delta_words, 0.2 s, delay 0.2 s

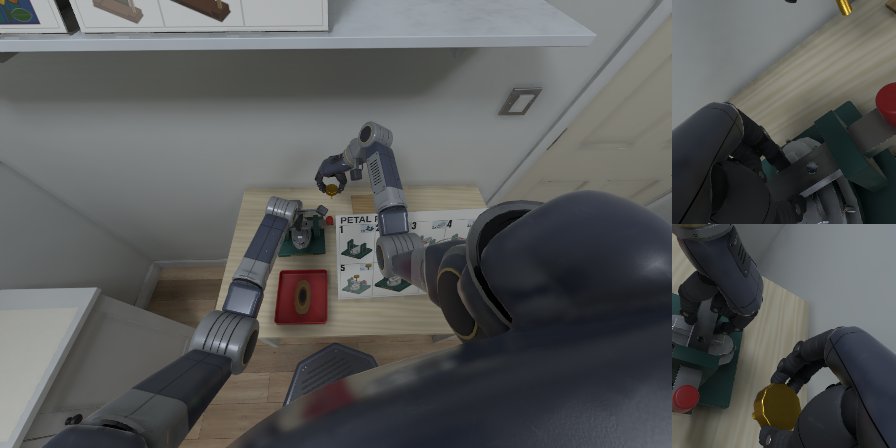R -14 597 528, 0 100 0, -97 0 24, 33, tips 14 23 124, 24 71 125, 6 71 125, -11 43 56, -22 41 51. L -129 696 455, 0 100 -6, 7 -6 -100, 10, tips 15 -29 124, 15 -64 125, 7 -43 68, -10 -40 61, -21 -39 55. Base. Head -27 57. Camera 787, 0 84 55, 100 0 0

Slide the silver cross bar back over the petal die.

R up 1 tipaway 0 close 15t503530490i498484496m499485494r500500500l501499501 L left 5 near 1 tipleft 1 close 10t503475491i504524491m500500496r500499496l500499497 B500500500
